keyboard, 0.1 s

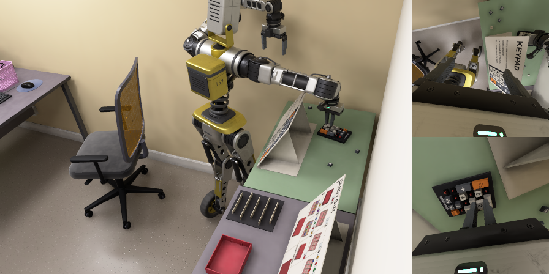R 491 1140 1494, 0 100 0, -77 0 64, 15. L 236 775 1642, 0 100 0, 67 0 -75, 110. Base. Camera 1197, -8 61 79, 99 12 0

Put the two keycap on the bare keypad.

R> f3 x3
